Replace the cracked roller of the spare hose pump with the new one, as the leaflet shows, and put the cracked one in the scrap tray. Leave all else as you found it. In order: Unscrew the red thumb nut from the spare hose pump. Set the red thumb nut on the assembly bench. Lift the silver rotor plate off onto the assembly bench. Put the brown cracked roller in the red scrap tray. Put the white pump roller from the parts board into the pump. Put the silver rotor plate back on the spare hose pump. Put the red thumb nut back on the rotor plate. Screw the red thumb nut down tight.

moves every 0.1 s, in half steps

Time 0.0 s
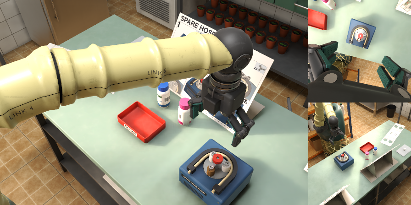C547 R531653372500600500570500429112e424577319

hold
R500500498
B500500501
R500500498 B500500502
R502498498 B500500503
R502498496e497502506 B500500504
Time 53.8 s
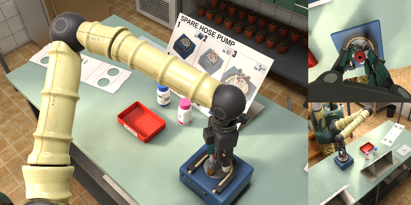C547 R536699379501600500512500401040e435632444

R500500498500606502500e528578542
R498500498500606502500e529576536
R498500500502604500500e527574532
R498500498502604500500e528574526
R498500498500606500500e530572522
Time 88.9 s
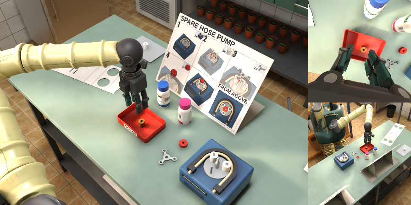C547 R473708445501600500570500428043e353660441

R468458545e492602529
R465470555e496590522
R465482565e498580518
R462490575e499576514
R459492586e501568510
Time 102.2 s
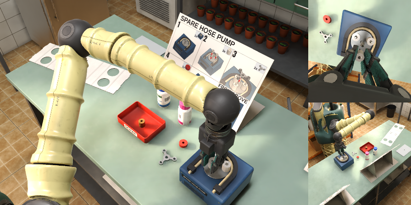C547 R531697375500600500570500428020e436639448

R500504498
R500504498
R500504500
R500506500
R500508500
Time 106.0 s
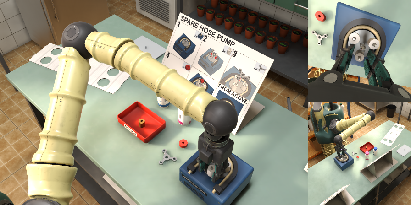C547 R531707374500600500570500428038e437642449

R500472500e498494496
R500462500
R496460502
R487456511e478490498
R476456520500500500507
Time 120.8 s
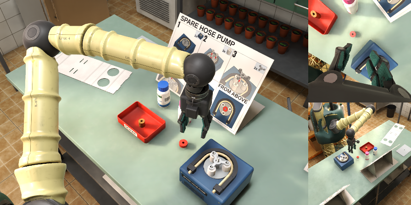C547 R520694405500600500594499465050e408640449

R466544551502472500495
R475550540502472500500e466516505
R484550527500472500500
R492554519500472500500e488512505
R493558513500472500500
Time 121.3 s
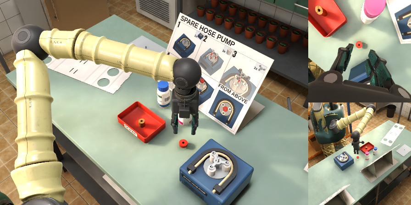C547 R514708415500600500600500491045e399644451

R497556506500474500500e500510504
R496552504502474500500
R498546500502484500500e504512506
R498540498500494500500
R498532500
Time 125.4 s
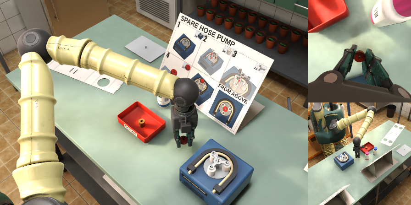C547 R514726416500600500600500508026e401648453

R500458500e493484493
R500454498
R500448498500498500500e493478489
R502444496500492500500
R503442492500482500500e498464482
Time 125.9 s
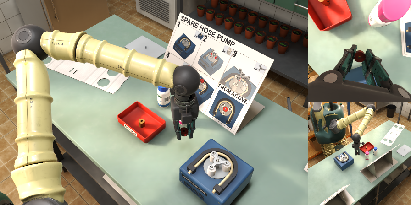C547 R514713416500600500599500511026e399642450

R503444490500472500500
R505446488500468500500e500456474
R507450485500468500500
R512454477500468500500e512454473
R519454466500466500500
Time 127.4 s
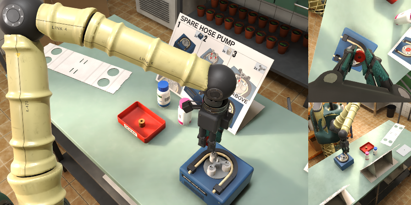C547 R531690387500600500553500585026e419597413

R521500464500468498500e528436403
R519502468500468500500e528444405
R516508475500474500500e526460426
R511514483500484498500e522476448
R505518494500492498500
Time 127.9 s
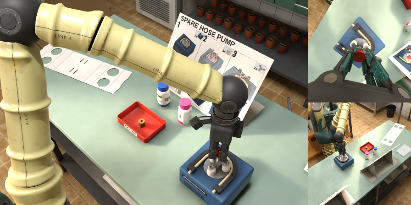C547 R536692379500600500531499595026e427585392

R502516498
R500510500
hold
hold
hold
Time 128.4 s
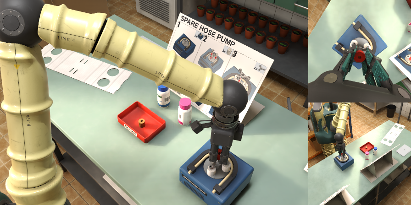C547 R537694379501600500529499596026e428584391

hold
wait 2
R498502500
R496508500498500502500
R496508500
R496506500
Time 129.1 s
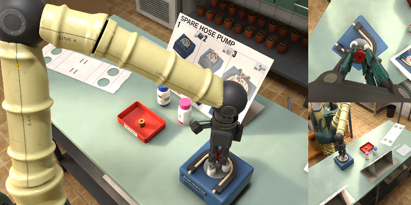C547 R536695379500600500530501596026e429585391

R496504500
hold
hold
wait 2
R502500498
hold
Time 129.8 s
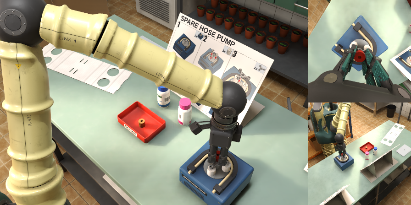C547 R536696379500600500530501596026e429585391

R502504500
R500506500
R498506500
R498506500
hold
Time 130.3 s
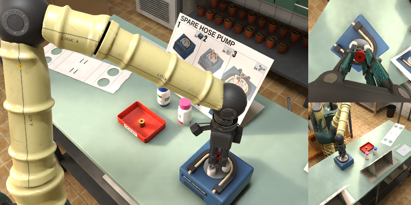C547 R536698379500600500529500596026e430585391

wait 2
R498500500
R498502500
R498504500
R498504498
hold
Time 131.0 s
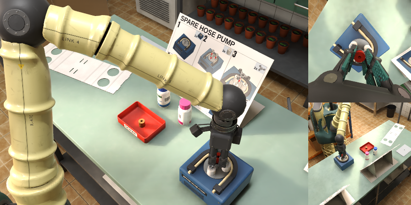C547 R536699379500600500530500596026e430585391

R498500500500500500500
hold
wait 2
R498502500500506500500
R498502500500534500500e497520540
R498502500500564500500e494538573
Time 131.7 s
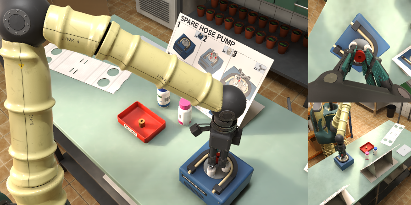C547 R536699379500600500534500594026e430586394

R498502500500580500500e495548583
R498502500500584500500e497552583
R500502500500584500500e499554582
R500502500500582500500e503556578
R500502500500582500500e504560574
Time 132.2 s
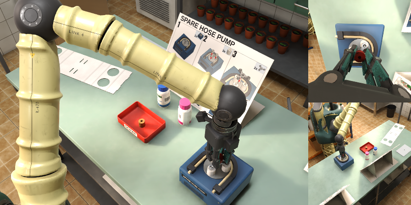C547 R536699379500600500591500541026e429600415

R500502500500584500500
R500502500500584500500e508564568
R500502498500582500500
R498502500498582500500e511566561
R498502500498582500500e513570559
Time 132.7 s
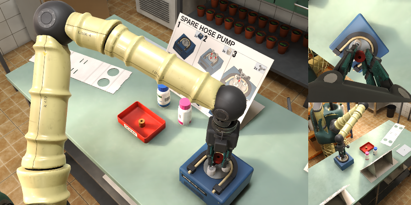C547 R536699379500600500594500467026e431615432

R498502500500584500500e517570555
R498502500500584500500
R498502500498584500500e518568545
R498502500500584500500e520570542
R498502500500582500500e521568538
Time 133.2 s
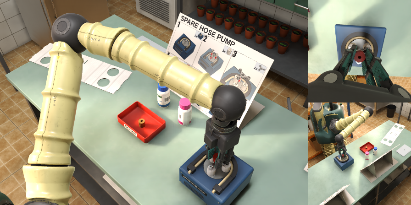C547 R536699379500600500545500410026e435633444

R498502500500582502500e521566534
R500502500500584502500
R498502500500584500500e522564528
R500502500500582500500e524566528
R500502500500582502500
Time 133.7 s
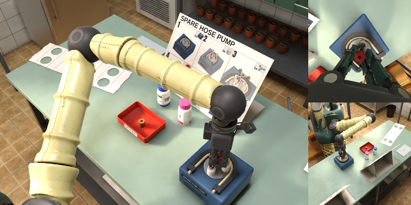C547 R536699379500600500471500404026e441649452

R500500500500584500500e524560518
R500500500500584500500
R498500500500582500500e506514503
R498500500500582500500
R498500500500582500500e498498500
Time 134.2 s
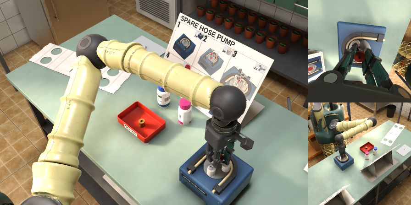C547 R536699379500600500417500445026e444659455

R498500500500582500500e500500500
R498500500500582500500e494488497
R498500500500584500500e498496498
R498500500500584500500e502504502
R498500500500582500500e500500500
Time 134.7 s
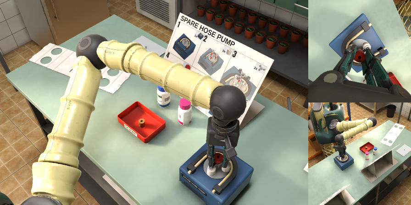C547 R536699379500600500403500526026e444658455

R498500500500582500500
R500500500500582500500e500498498
R498500500500582500500e500496500
R498500498500576500500e494482495
R498500500500548500500e491478493
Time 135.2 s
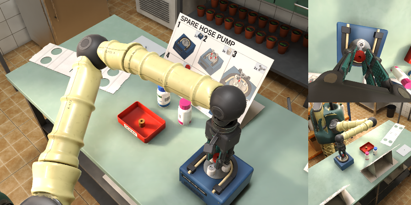C547 R536699379500600500446500584026e444657455

R498500500500518500500
hold
hold
hold
hold
R498500498500500500514
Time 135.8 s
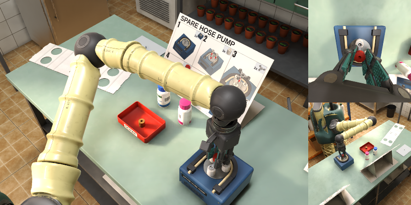C547 R536699379500600500453500588026e443656454

R498498498500500500513
hold
R498498500
R500500500500492500500
R500500500500456500500
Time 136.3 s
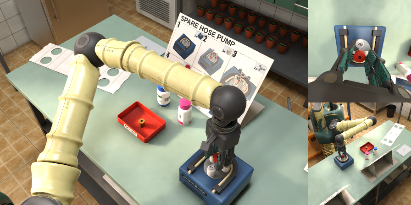C547 R536699379500600500448500586039e443655454

R498498500500418500500e478440480
R498496498502400500500e474430472
R498498498500396500500
R500500500500396500500e473424464
R500498500500396498500
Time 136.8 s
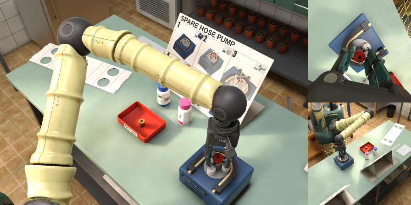C547 R536699379500600500400500510039e436636446

R500498500500396498500e476424456
R498498500500396500500
R498498500500396500500e479424446
R500498500500396500500
R500498500500396500500e484424433
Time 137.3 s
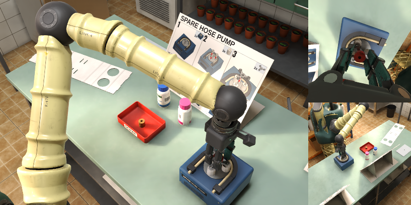C547 R536699379500600500429500430039e431615431

R500498500500396500500
R498498500500396498500e489428423
R500496500500396498500
R498498500500396500500e496432410
R498498498500396500500
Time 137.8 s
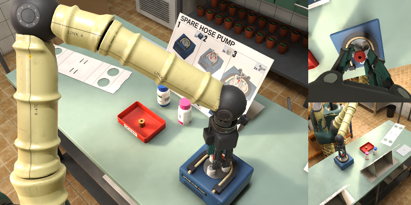C547 R536699379500600500518500402039e429595409

R500498498500396500500e504440399
R498498500500396500500
R498500500500396500500e513450395
R500500500502396500500
R500498500502396500500e521460388
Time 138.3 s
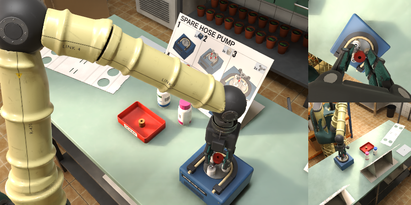C547 R536699379500600500595500469039e432580380

R500498498500396500500
R498498500500396500500e519480414
R498498500500396500500e508492457
R498498500500398500500e499498490
R498500500500398500500e498498500
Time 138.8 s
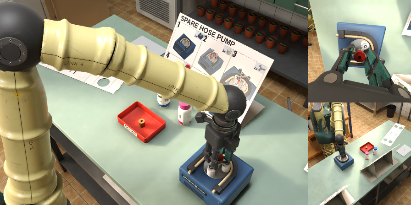C547 R536699379500600500580500561039e436576363

R498500498500396500500e498498502
R498500498502402500500e498500502
R498498500502438500500
R500498500500478500500e500500500
hold
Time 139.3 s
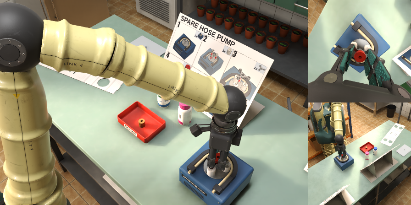C547 R536699379500600500534500594039e436576362

hold
hold
hold
R498500500500500500479
hold
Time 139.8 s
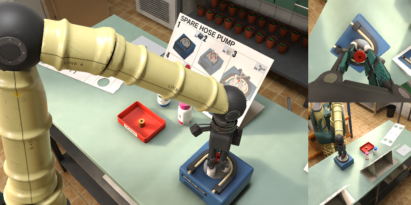C547 R536699379500600500534500594032e436576363

hold
hold
hold
hold
R500498498500518500500
R500500498500550500500
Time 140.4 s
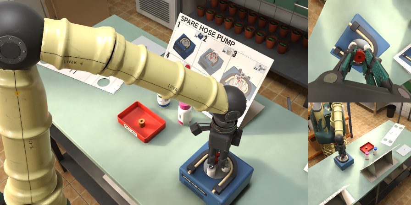C547 R536699379500600500539500592026e436576364

R500500498500574500500e479520586
R500500500498582500500
R498500500498582500500
R500500498498582498500e482536594
R500500498498582500500e484542600
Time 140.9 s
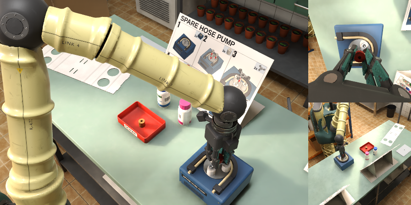C547 R536699379500600501593500537026e431583386

R500498498498582500500
R500500496498582500500e490548591
R500500496498582500500
R498500498498582500500e497556589
R498500498498582500500
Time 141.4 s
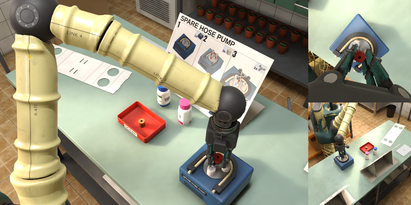C547 R536699379501600501593500463026e429595409

R498500498498582502500e503560580
R498500498498582502500
R498500498498582502500e508564572
R498500498498580502500
R498500498498580502500e513566563
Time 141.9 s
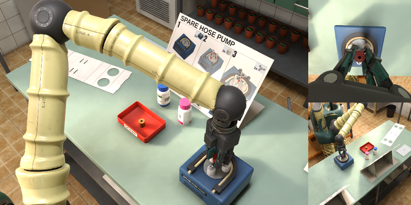C547 R536699379500600500542500409026e430610427

R498500498500582500500
R498500498500582500500e515568555
R498500498500580502500
R498500498500580502500e518566545
R498502498500582500500
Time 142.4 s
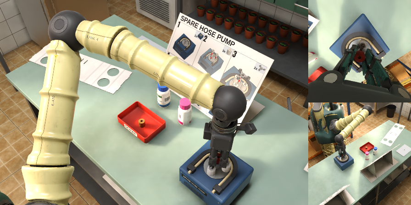C547 R536699379500600500468500405026e434627441

R498500500500582500500e519566541
R498500500500580500500
R498500500500580500500e521562532
R498500500500582500500
R498500500500582500500e522564526
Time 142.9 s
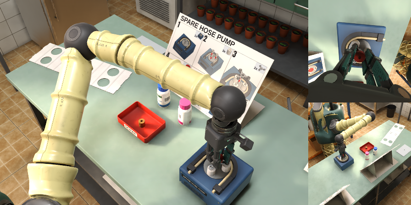C547 R536699379500600500412500453026e439644450

R498500500500580500500
R498502500500580500500e524560520
R498502500500580500500e524560520
R498502500500580502500e519546512
R498502500500582500500e504510502
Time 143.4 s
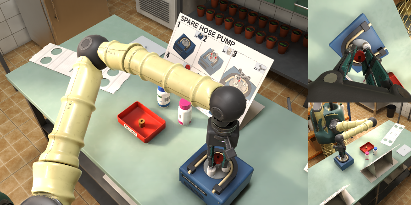C547 R536699379500600500403500526026e444658455

R500502500500582500500
R500502500500580502500e500494498
R500502500500580502500e500498498
R500502500500582500500e494486497
R500502500500564500500e494484497
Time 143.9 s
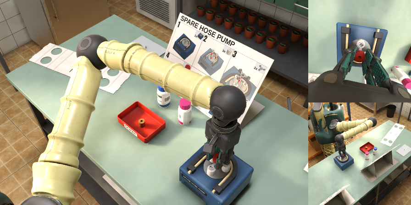C547 R536699379500600500447500585026e444658455

R500502500502530500500
hold
hold
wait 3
R500502500500500500514
R500500500500500500513
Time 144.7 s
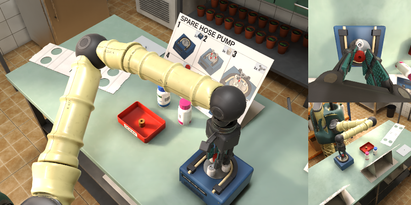C547 R536699379500600500454500589035e444657455

hold
R500498498
R500500498500492500500
R500500500500456500500
R498498500500416500500e476440480
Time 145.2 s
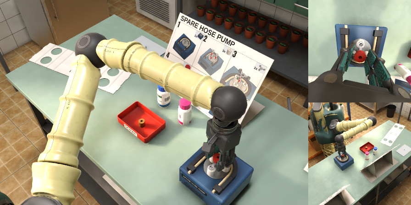C547 R537700379500600499449500586039e443654454

R496494498502398500500e474430474
R498496498500396500500
R498500500500396500500e471424466
R498498500500396500500
R498498500500396498500e474424456
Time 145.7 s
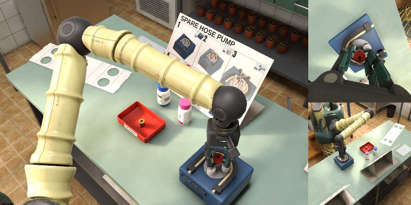C547 R536699379499600500400499499039e436633445

R500498500500396498500
R498498500500396500500e480424448
R498496500500396500500
R500498498500396500500e484424435
R500498498500396500500
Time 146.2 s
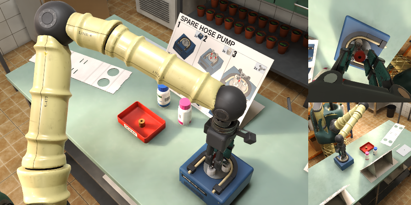C547 R536699379500600500444500417039e431612429

R500498500500396500500e490426425
R498498500500396498500
R498498500500396498500e493430414
R498496500500396500500
R500498500500396500500e504438401
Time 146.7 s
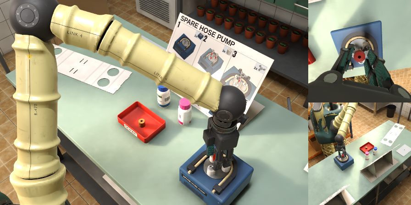C547 R536699379500600500537500407039e429593406

R500498500500396500500
R498498498500396500500e511448395
R498498498500396500500
R500500500500398500500e519460388
R500500500502396500500e523466388
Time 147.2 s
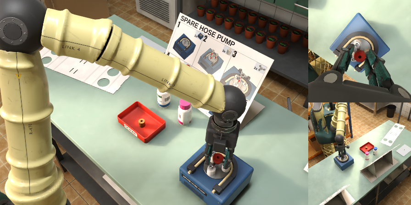C547 R536699379500600500598500478039e433579377

R500498500502396500500e524474400
R498498500500396500500e515486439
R498498500500396500500e504496480
R498500502500398500500e498500498
R500498500500396500500e498500502
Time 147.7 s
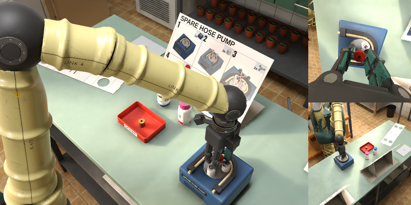C547 R536699379500600500573500568039e436576363

R500498498500402500500e500500502
R500500500500440500500e500500500
R498500500500478500500
hold
hold
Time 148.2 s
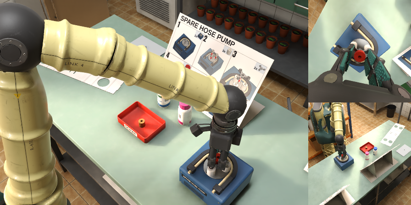C547 R536699379500600500534500594039e436576362

hold
hold
R500500500500500500479
hold
hold
hold
